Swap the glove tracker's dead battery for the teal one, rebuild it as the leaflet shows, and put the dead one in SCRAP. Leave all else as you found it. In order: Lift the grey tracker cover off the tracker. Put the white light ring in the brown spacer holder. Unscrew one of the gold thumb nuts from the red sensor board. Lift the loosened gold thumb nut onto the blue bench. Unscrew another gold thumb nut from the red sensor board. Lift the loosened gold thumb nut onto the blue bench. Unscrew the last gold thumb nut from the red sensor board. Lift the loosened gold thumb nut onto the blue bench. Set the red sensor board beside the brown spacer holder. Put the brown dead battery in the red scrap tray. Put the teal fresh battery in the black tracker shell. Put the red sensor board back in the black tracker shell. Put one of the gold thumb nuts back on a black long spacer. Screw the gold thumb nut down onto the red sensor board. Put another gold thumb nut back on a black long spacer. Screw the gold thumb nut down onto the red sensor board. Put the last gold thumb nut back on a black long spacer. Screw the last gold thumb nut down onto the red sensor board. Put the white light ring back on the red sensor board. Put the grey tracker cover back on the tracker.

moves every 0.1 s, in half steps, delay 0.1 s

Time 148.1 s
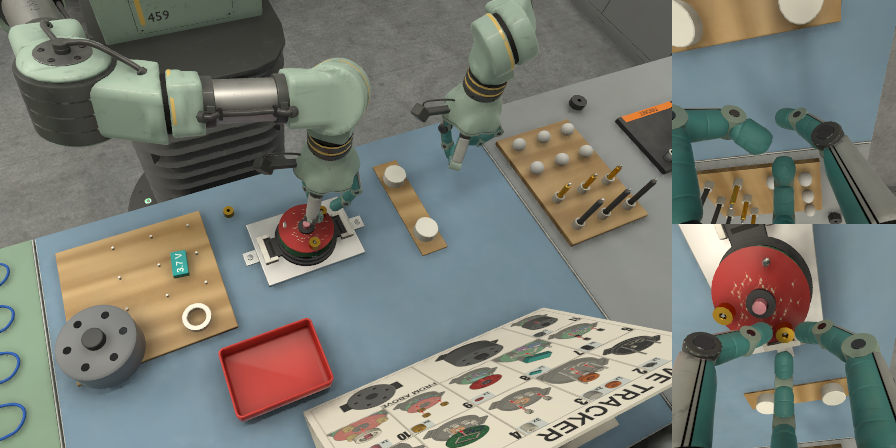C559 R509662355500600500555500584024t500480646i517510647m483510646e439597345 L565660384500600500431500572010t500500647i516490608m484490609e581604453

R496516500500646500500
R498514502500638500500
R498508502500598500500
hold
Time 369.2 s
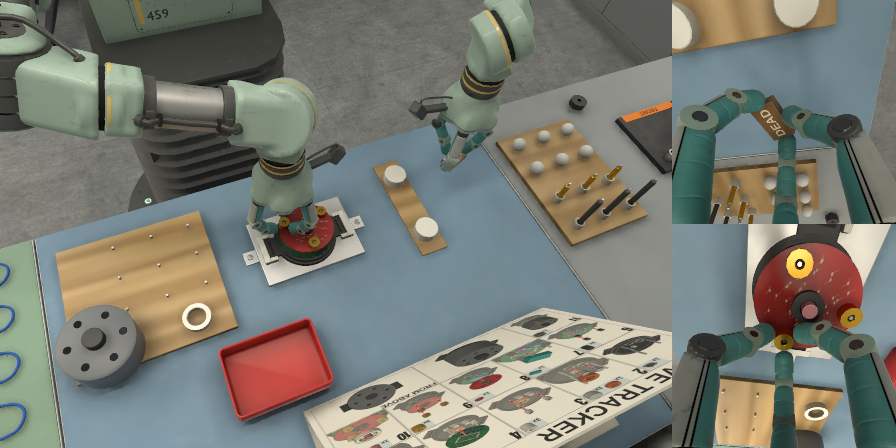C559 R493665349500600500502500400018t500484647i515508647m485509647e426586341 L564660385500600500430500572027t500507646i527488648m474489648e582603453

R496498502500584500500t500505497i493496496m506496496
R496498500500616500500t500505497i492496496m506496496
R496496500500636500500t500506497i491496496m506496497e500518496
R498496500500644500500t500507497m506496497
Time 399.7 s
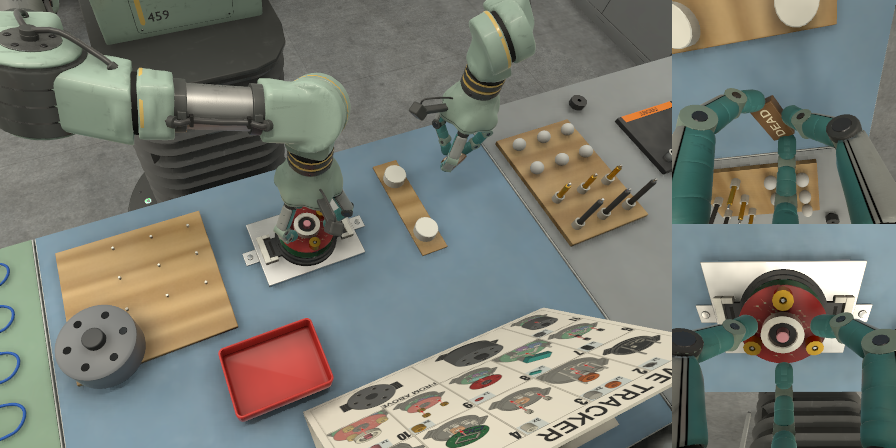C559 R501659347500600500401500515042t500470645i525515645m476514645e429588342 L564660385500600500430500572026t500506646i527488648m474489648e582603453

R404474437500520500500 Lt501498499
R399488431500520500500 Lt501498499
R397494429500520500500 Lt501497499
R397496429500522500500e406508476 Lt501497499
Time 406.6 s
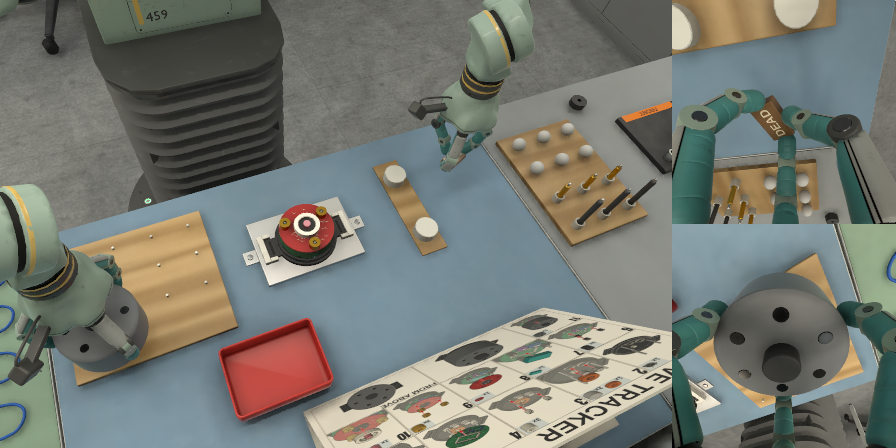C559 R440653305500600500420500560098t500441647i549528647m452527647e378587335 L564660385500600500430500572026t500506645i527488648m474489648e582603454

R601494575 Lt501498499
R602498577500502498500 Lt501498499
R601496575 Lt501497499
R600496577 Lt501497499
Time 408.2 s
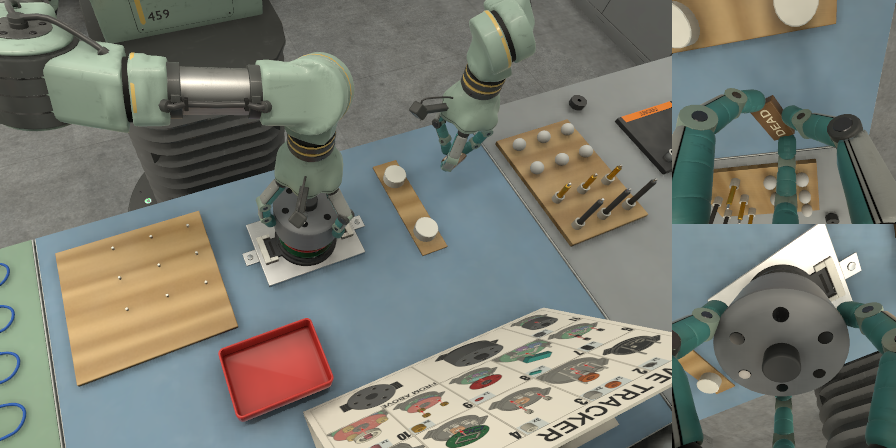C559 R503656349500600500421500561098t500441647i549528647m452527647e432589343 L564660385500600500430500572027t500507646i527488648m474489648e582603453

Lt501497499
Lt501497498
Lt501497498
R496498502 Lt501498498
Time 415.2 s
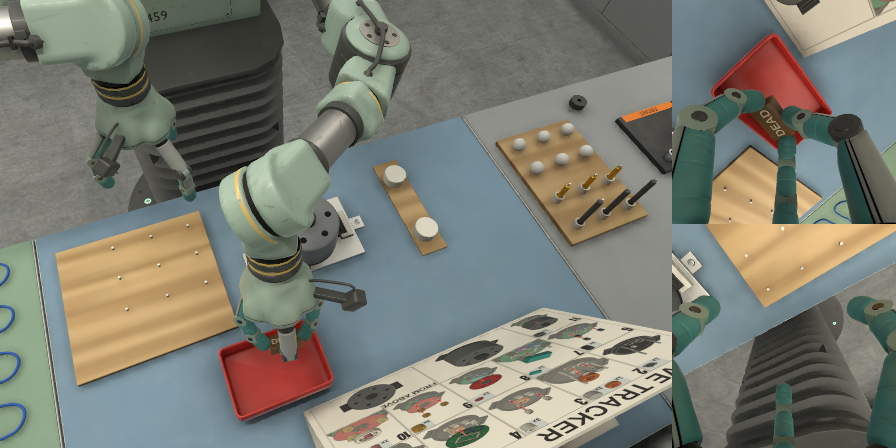C559 R447643356500600500421500561116t500434647i557533647m443533647e381579338 L495655294511595469530467410026t500506645i527488648m474489648e516607378

Lt501498499
Lt501498499
Lt501498499
L502498504498500500500t501498499
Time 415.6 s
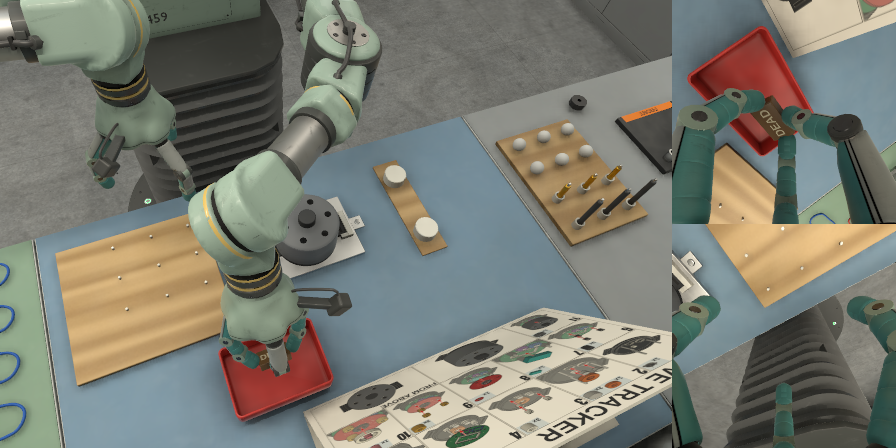C559 R448643356500600500421500561116t500434647i557533647m443533647e381579338 L494655292513594469536466413027t500507645i527488648m474489648e511607377

Lt501498499i479505492
L500498504t501497499
Lt501497499
Lt501497499
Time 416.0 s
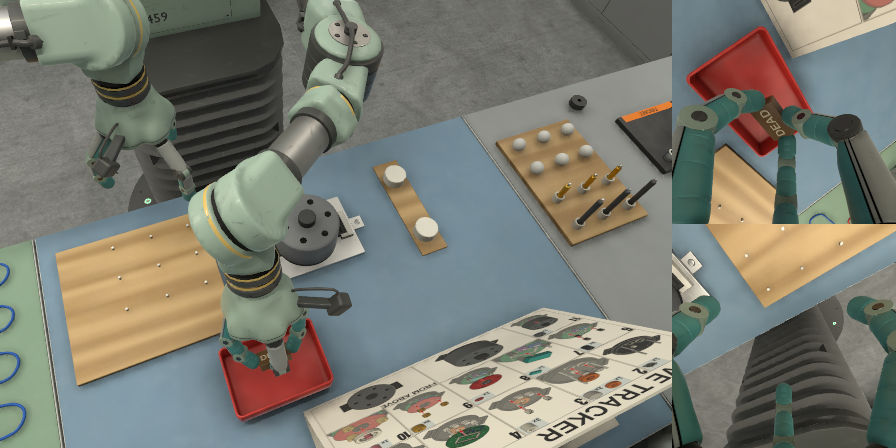C559 R448643356500600500421500561116t500434647i557533647m443533647e380579338 L494655292514594468536465413026t500506646i527488648m474489648e511607377

Lt501498499
R504496504 L503496506t501498499
Lt501498499
R504496504 Lt501497499
Lt501497499
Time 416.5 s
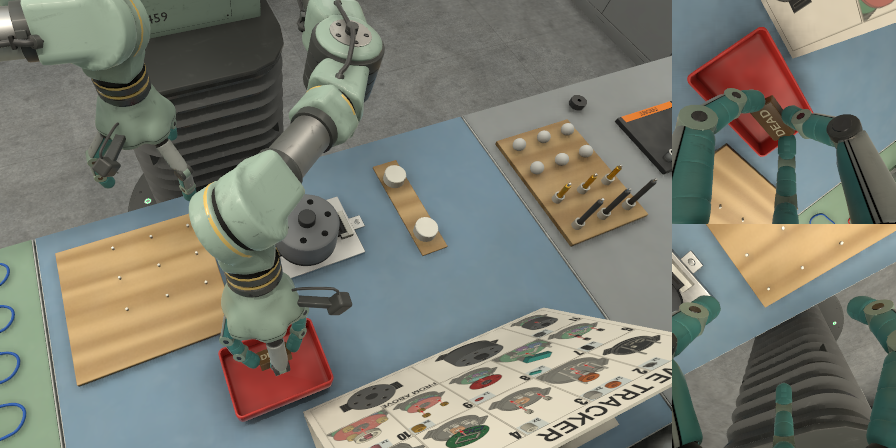C559 R448643356500600500421500561116t500434647i557533647m443533647e381579338 L494655292513594468536465413026t500507646i527488648m474489648e512607377

R502498504 Lt501497499
Lt501497498
L502498504t501497498
L501512506t501498498
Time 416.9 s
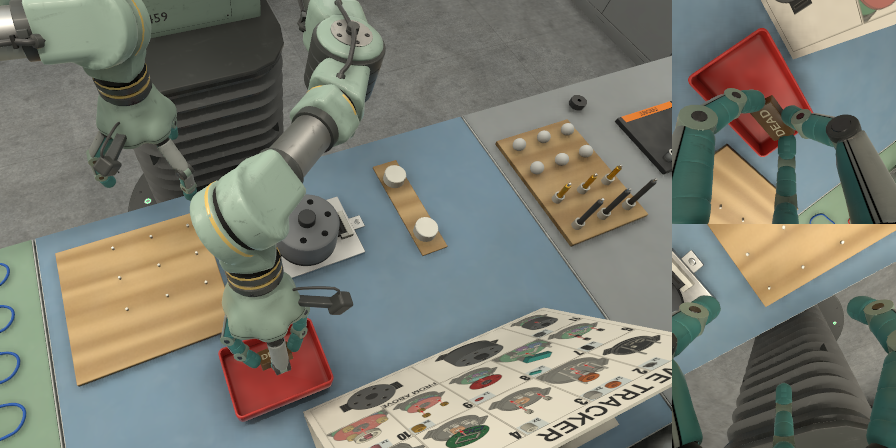C559 R448643356500600500421500561116t500434647i557533647m443533647e381579338 L494655292513594468536465413026t500506646i527488648m474489648e512607377

L501532508t501498499
L499556508t501498499
L499570508t501498499e500536498
L499566506t501497499
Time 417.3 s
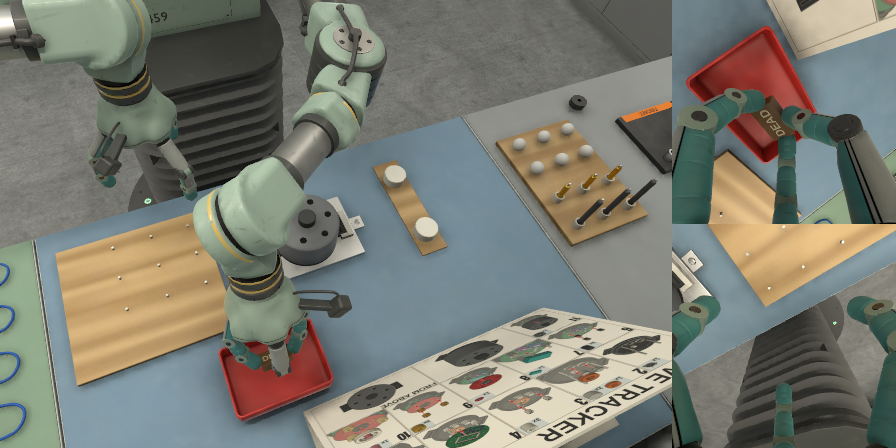C559 R448643356500600500421500561116t500434647i557533647m443533647e381579338 L494661293513594468536465413027t500507645i527488648m474489648e513612377

L502550504t501497499
L502536504t501497499
L502524504t501498499
L500512504t501498499
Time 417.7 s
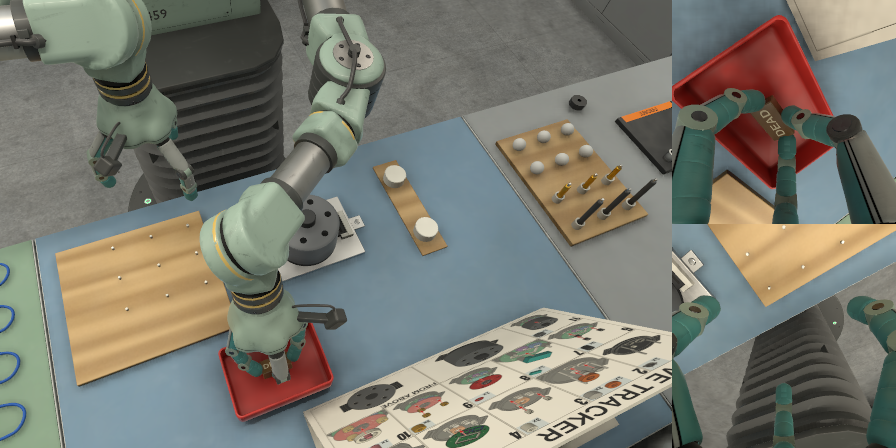C559 R448643356500600500421500561116t500434647i557533647m443533647e381578337 L494671293513594468536465413026t500506646i527488648m474489648e513616377

Lt501498499
Lt501497499
Lt501497499
Lt501497499
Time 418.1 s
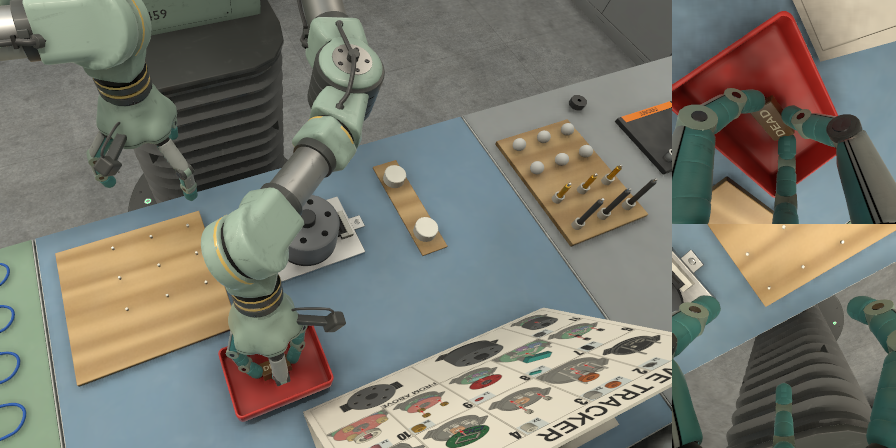C559 R448643356500600500421500561116t500434647i557533647m443533647e381578337 L494672293513594468536465413026t500506646i527488648m474489648e513616377

Lt500500499i498499499m501499499
Lt500500499i503498500m497498500
Lm497498500
L502496504t500500501i503499500m497498500
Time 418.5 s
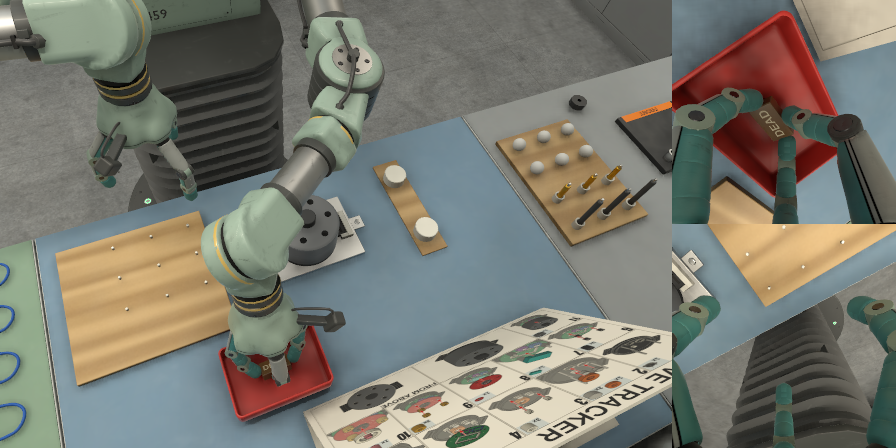C559 R448643356500600500421500561116t500434647i557533647m443533647e381578337 L494672293513594468536465413031t500506645i529486648m472487648e513616377

Lt500500501i504498500m496498500
Li503497499m498497499
Li502497499m499497499
Li501496499m499497499
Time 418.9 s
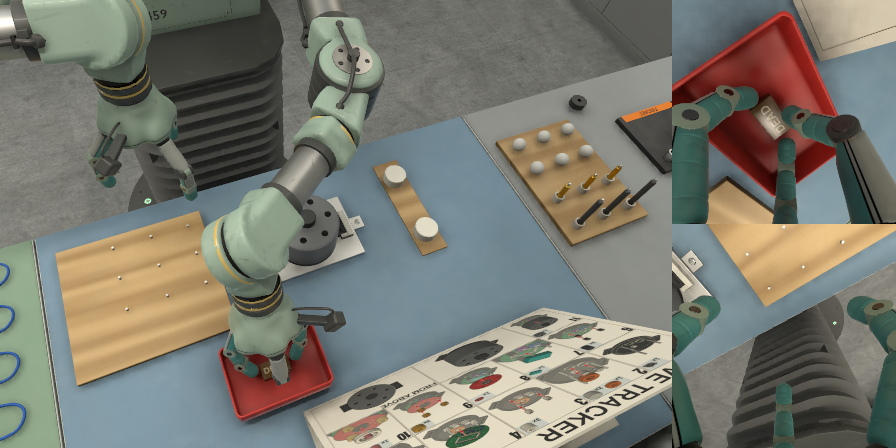C559 R448643356500600500421500561116t500434647i557533647m443533647e381578337 L494672293513594468536465413035t500507646i532484647m469485648e513616377

Li503496500m498497500
Li503497500m497497500
Li503498500m497497500
Lm497498500
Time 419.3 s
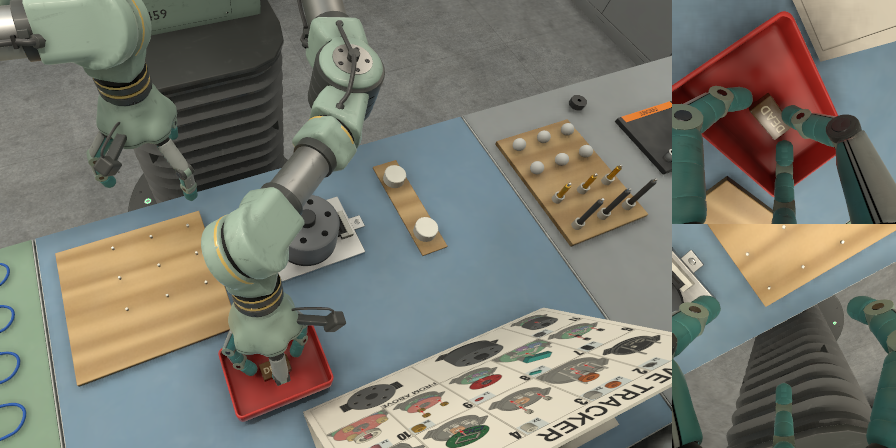C559 R448643356500600500421500561116t500434647i557533647m443533647e381578337 L494672293513594468536465413042t500507646i535480647m466481647e513616377

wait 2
L502480504t500509501i488507500m511506500
L502460504t500527500i495503499m504502499
L505430509502500500500t500527500i500500499m500500499
L510410517504500502500t500523500
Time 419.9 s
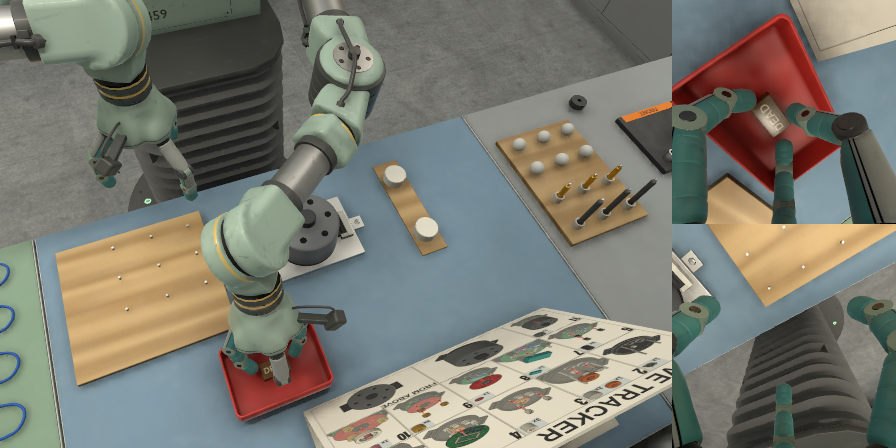C559 R448643356500600500421500561116t500434647i557533647m443533647e381578337 L494670293513594468536465413040t500516647i529483647m471483647e514615377

L528406539508500503500
L548418563510500505500m498499500
L567440584512502505500
L576460595513502505500
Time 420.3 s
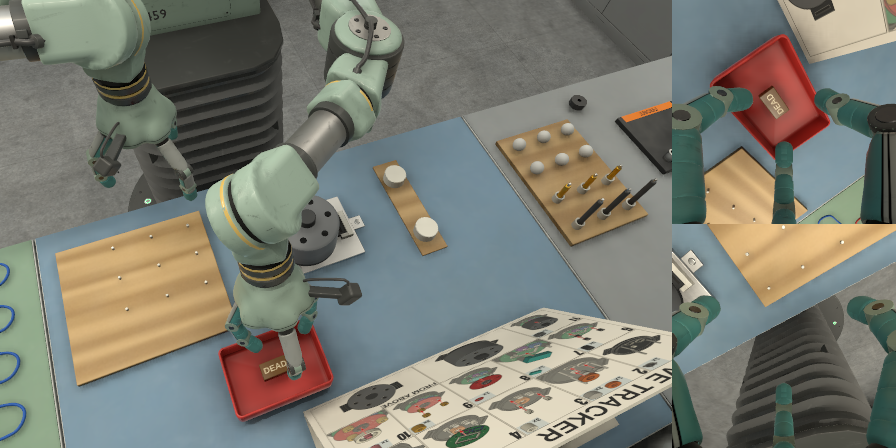C559 R448643356500600500421500561116t500434647i557533647m443533647e381578337 L499654300512595472536470412061t500539647i534481646m467481646e525603381

L580474601513500505500
L579480603513500505500
L579482603513500505500
L581484603515500506500e589498570
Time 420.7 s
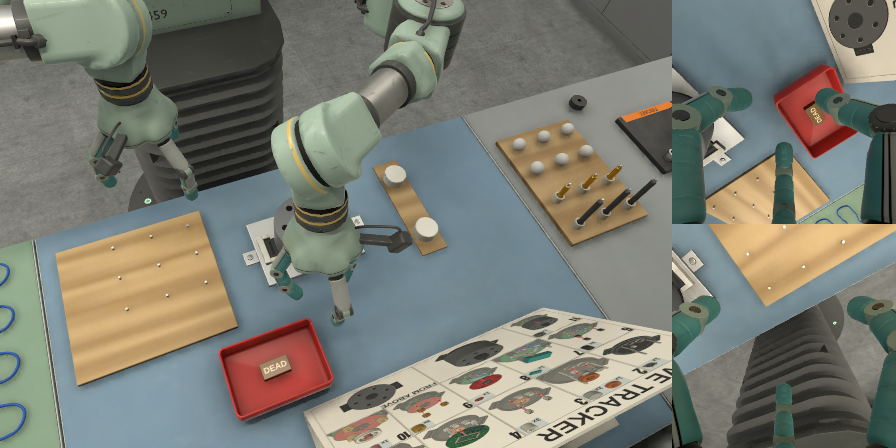C559 R448643356500600500421500561116t500434647i557533647m443533647e381578337 L513649317509597479537477410062t500539647i534481646m467481646e544600392

L581486603515500506500
L582484601513500505500
L580482601513500505500
L580484601513500505500
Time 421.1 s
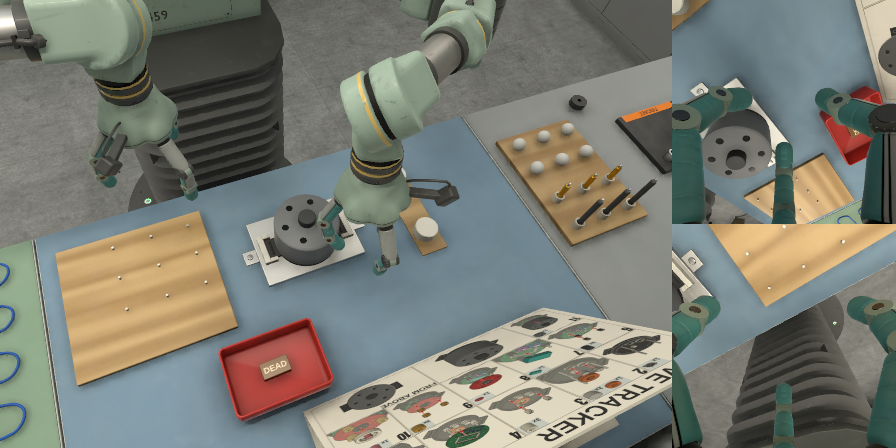C559 R448643356500600500421500561116t500434647i557533647m443533647e381579338 L527647334506599486537485408062t500539647i534481646m467481646e559599406

L577484603513500505500
L578484601513500505500
L574484594513500505500
L567486588513500505500
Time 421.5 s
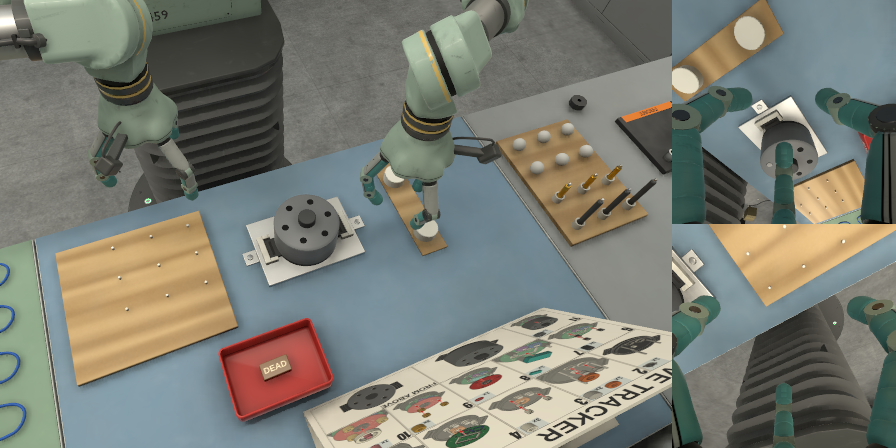C559 R448643356500600500421500561116t500434647i557533647m443533647e381579338 L541644352502600494538493408062t500539647i534481646m467481646e570597421

L553488568510500503500
L535492548508500503500
L519494526
hold
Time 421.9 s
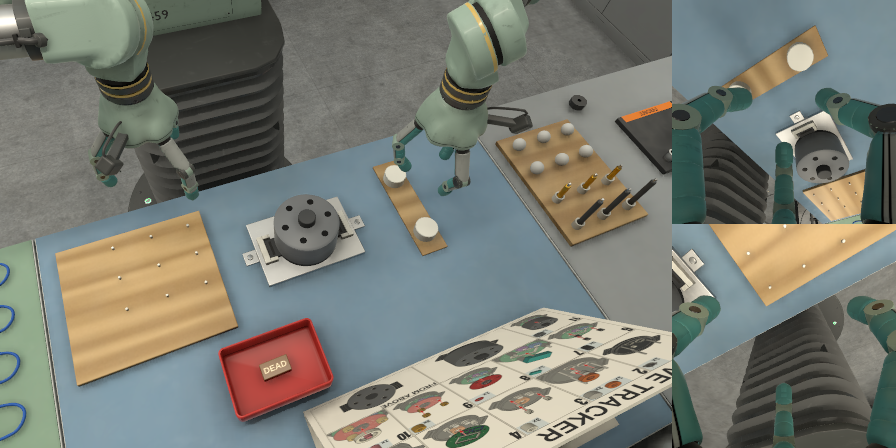C559 R448643356500600500421500561116t500434647i557533647m443533647e381579338 L550643363500600499538500407062t500539647i534481646m467481646e574595430

hold
hold
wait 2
L496498500
L494498499
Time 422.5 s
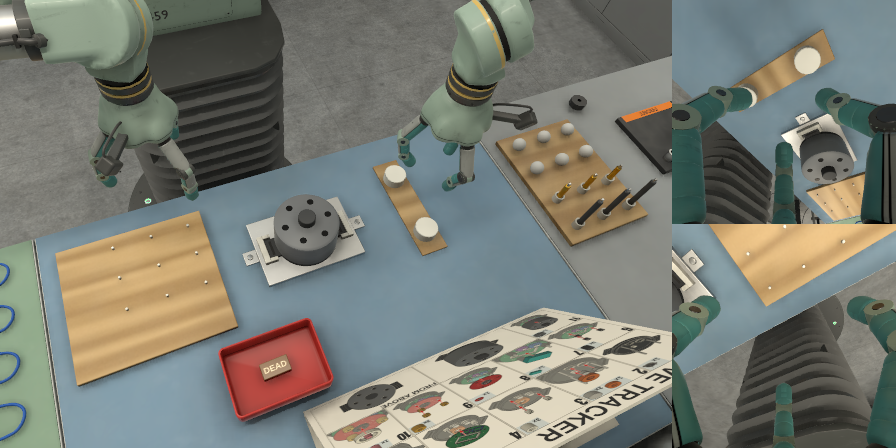C559 R448643356500600500421500561116t500434647i557533647m443533647e381579338 L551643364500600500538500407062t500539647i534481646m467481646e574595430

hold
hold
hold
hold
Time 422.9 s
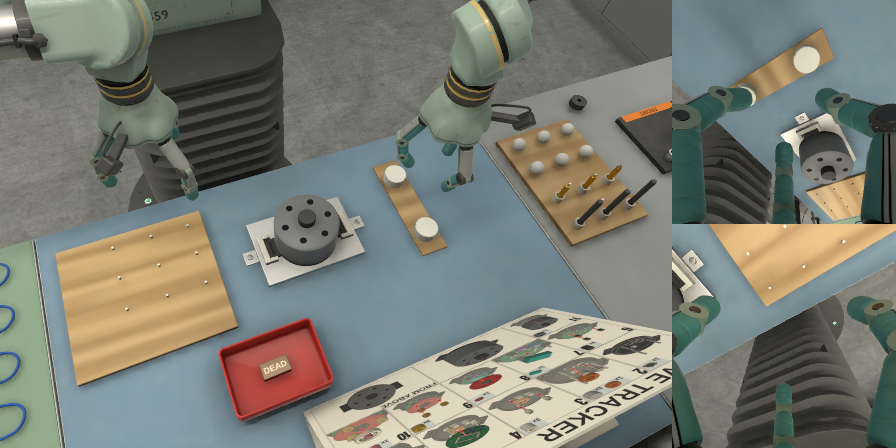C559 R448643356500600500421500561116t500434647i557533647m443533647e381579338 L551643364500600500538500407062t500539647i534481646m467481646e574595429

hold
hold
hold
hold
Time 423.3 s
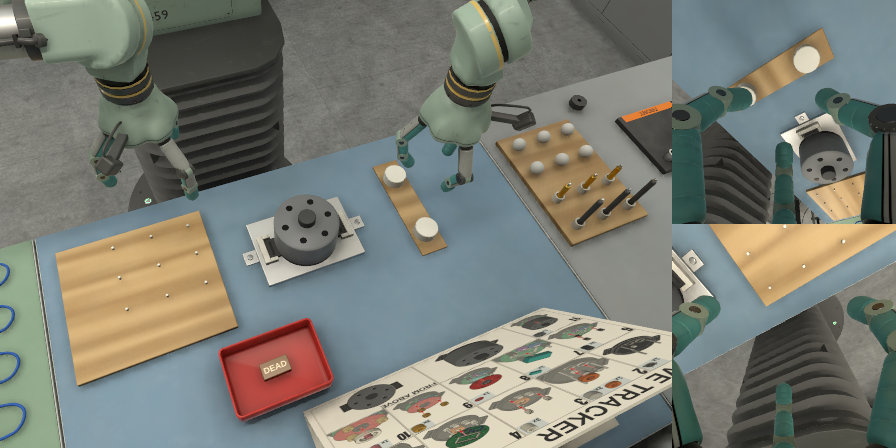C559 R448643356500600500421500561116t500434647i557533647m443533647e381579338 L551643364500600500538500407062t500539647i534481646m467481646e574595429

hold
hold
hold
hold
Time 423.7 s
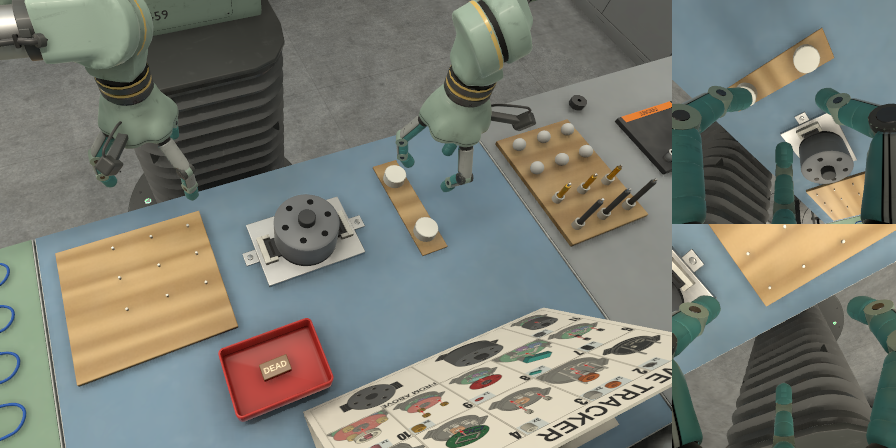C559 R448643356500600500421500561116t500434647i557533647m443533647e381579338 L551643364500600500538500407062t500539647i534481646m467481646e574595429

done
